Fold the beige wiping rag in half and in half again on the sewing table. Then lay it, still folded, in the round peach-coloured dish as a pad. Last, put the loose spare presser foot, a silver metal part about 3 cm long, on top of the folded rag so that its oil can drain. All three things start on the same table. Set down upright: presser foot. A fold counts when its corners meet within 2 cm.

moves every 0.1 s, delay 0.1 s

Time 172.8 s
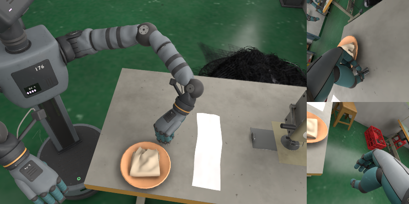C550 R436661309500600500582500442028t515525624i521568625m504568625r488568622l472571609e354637314 L513689364509598482589500546001t515466624i516443626m506456570r490459562l479461556e494624431

Lm500500497r500499497l500500498
L499498500
L499496500m500500497l500499498
L499493500
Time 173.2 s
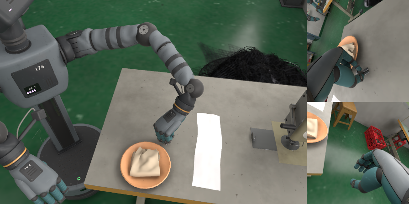C550 R436661309500600500582500442028t515525624i521568625m504568625r488568622l472571609e354637314 L513688364509598482589500546001t515466625i516443626m506456567r490459559l479460553e494624431

L498491501m500499498r500499499l500499499
L498488501
L499487501
L499491500
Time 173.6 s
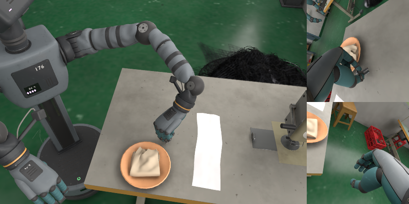C550 R436661309500600500582500442028t515525624i521568625m504568625r488568622l472571609e354637314 L513685364509598482589500546002t515466625i516443626m506455565r490458558l478459552e494622431

hold
hold
hold
L496494497500496500500
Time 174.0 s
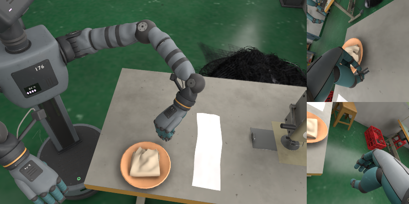C550 R436661309500600500582500442028t515525624i521568625m504568625r488568622l472571609e354637314 L513683364509598482589500546002t515466625i516443626m506455564r490458558l478459552e494622431

L492489492500492500500
L488488485500491499500
L484490479500491499500
L482493476500491500500
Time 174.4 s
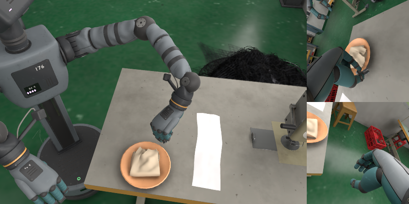C550 R436661309500600500582500442028t515525624i521568625m504568625r488568622l472571609e354637314 L510679358512598483583500555002t515466625i516443626m506455564r490458558l478459552e493619432

L482495476500491500500
L483498476499490500500
L483500476499490500500
L483504477500491500500
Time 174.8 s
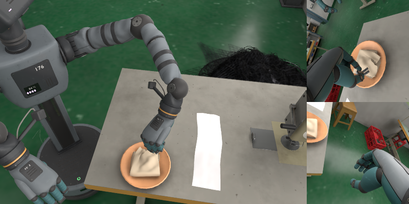C550 R436661309500600500582500442028t515525624i521568625m504568625r488568622l472571609e354637314 L502677347514598485574500567002t515466625i516443626m506455564r490458558l478459552e491614428

L484507479500491500500
L488509486499491500500
R499499501 L493510493499492500500
L497509498499495500500
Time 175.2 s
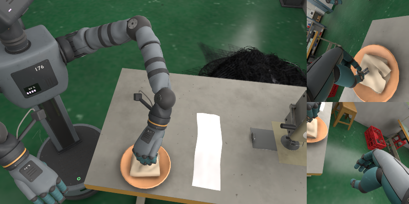C550 R436661309500600500582500442028t515525624i521568625m504568625r488568622l472571609e354637314 L497681339516598487564500577002t515466625i516443626m506455564r490458558l478459552e488612422

L499508500500498500500
L500507501
L499506501
L499504501
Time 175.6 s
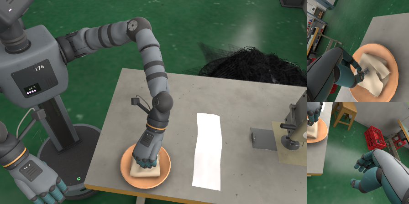C550 R436660309500600500582500442028t515525624i521568625m504568625r488568622l472571609e354636314 L497685339516598487562500579002t515466625i516443626m506455564r490458558l478459552e488613421

L499502501
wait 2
L499500501
Lt502493498i501506498
Lt500498499i500502499
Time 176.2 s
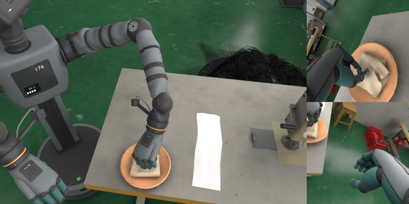C550 R436660309500600500582500442028t515525624i521568625m504568625r488568622l472571609e354636314 L497686339516598487562500579002t515466625i516443626m506455564r490458558l478459552e489613421

L499500501t500501500i500499500
Lt500501500i500499500
Lt500502500i500498500
Lt500502500i500498500
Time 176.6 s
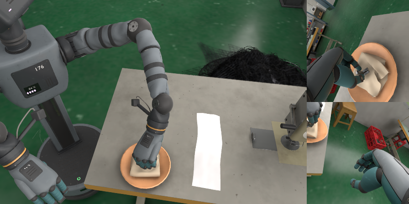C550 R436660309500600500582500442028t515525624i521568625m504568625r488568622l472571609e354636314 L497686339516598487562500579004t515468625i516441626m506455564r490458558l478459552e489613421

Lt500505500i499493500m500500502r500500501l500500501
Lt500504500m500501505r500500503
Lt500502500i499496500m500500504r500501504l500502505
Lm500501507r500501504
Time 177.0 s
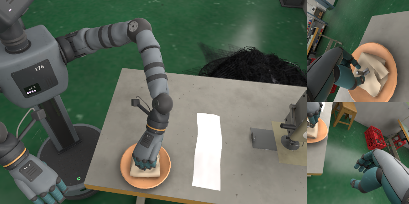C550 R436660309500600500582500442028t515525624i521568625m504568625r488568622l472571609e354636314 L497686339516598487562500579011t515472625i515435626m507456568r490458559l478459553e489613421

Li500500499r500500503l500500503
Lm500501504r500500502l500500503
Lm500500502r500500502l501500502
Ll501501502
Lr500500502
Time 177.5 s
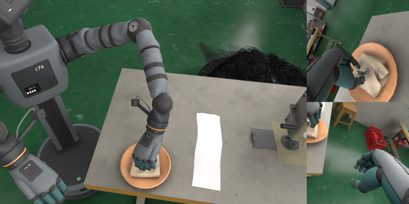C550 R436660309500600500582500442028t515525624i521568625m504568625r488568622l472571609e354636314 L497686339516598487562500579011t515472625i515435625m507457574r490459564l479461559e489613421

L499499501r500501501l500500501
L499495501r500501501
L499489501t500502500i500498500r500501501
L499482501
L500476502500499500500t500503500i500497500
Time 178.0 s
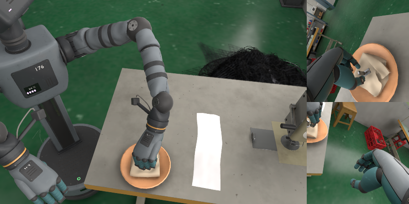C550 R436660309500600500582500442028t515525624i521568625m504568625r488568622l472571609e354636314 L497684339516598487562500579011t515472625i515435625m507457574r490460566l479461560e488612421

L503472508501495501500t500507500i500493500
L507471515501491503500t500512500i500488500
L511475523502489504500t500513500i499487500
L513480528502489505500
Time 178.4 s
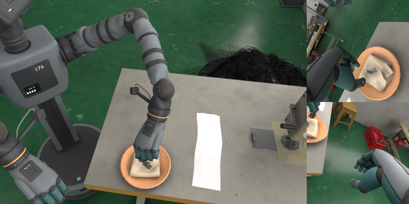C550 R436660309500600500582500442028t515525624i521568625m504568625r488568622l472571609e354636314 L498672342515598489556501583022t515479625i515427625m507457574r490460566l479461560e486606426

L514485531502489505500i500496500e500497525
L515488533502489504500e500499526
L516490534502489504500
L516491533502489504500
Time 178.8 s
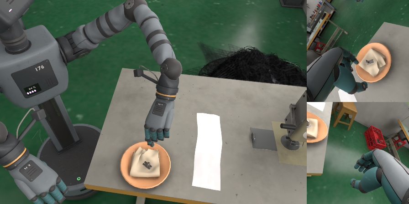C550 R436660309500600500582500442028t515525624i521568625m504568625r488568622l472571609e354637314 L505665356509599494541502591035t515488625i515419625m507457574r490460566l479461560e486604438

L515492533503489504500
L514493533503489504500
L512495528502489504500
L509496522502489503500
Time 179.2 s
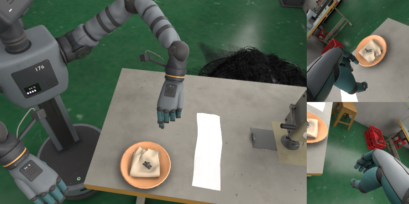C550 R436660309500600500582500442028t515525624i521568625m504568625r488568622l472571609e354637314 L512662371503600498524501597035t515488625i515419625m507457574r490460566l479461560e484603449

L504498512502493502500
hold
hold
hold
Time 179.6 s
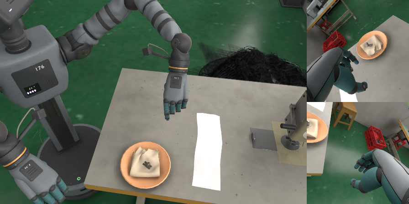C550 R436660309500600500582500442028t515525624i521568625m504568625r488568622l472571609e354637314 L514661377499600500514500599035t515488625i515419625m507457574r490460566l479461560e483603453

hold
hold
hold
hold
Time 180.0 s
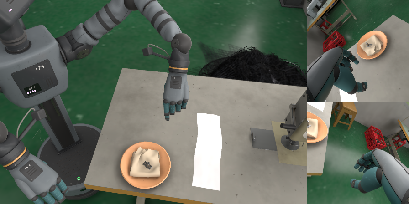C550 R436660309500600500582500442028t515525624i521568625m504568625r488568622l472571609e354637314 L514661376500600500514500599035t515488625i515419625m507457574r490460566l479461560e483603453

hold
hold
hold
hold
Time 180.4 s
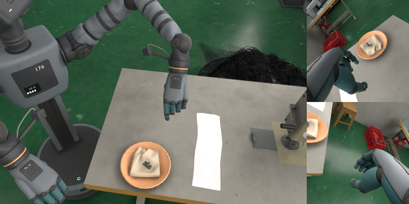C550 R436660309500600500582500442028t515525624i521568625m504568625r488568622l472571609e354637314 L514661376500600500514500599035t515488625i515419625m507457574r490460566l479461560e483603453

done
